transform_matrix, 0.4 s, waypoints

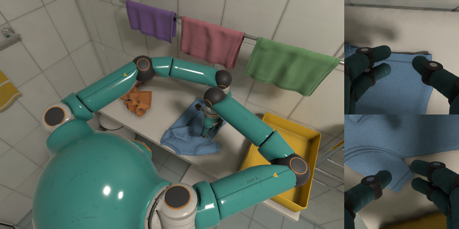R 434 -149 948, 9 -3 -100, 99 -14 10, 22, tips 0 -20 146, 12 18 147, -12 19 147. L 619 -106 936, 36 3 -93, 7 -100 -1, 24, tips 0 21 146, 12 -20 146, -12 -20 147. Base. Camera -22 -296 1667, 48 37 -79, 59 -81 -2
right matrix: 0.142 0.985 0.093 0.434 0.990 -0.140 -0.029 -0.149 -0.015 0.096 -0.995 0.948; gripper: 0.022; thumb: 0.000 -0.020 0.146; index: 0.012 0.018 0.147; middle: -0.012 0.019 0.147
left matrix: 0.932 0.066 0.357 0.619 0.058 -0.998 0.032 -0.106 0.359 -0.009 -0.933 0.936; gripper: 0.024; thumb: 0.000 0.021 0.146; index: 0.012 -0.020 0.146; middle: -0.012 -0.020 0.147
base: 0.000 0.000 0.000

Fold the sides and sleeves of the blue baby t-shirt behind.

right matrix: 0.547 0.836 0.042 0.428 0.837 -0.546 -0.022 -0.172 0.004 0.048 -0.999 0.941; index: 0.012 0.019 0.147; middle: -0.012 0.020 0.147
left matrix: 0.935 0.066 0.349 0.615 0.061 -0.998 0.025 -0.127 0.349 -0.002 -0.937 0.929
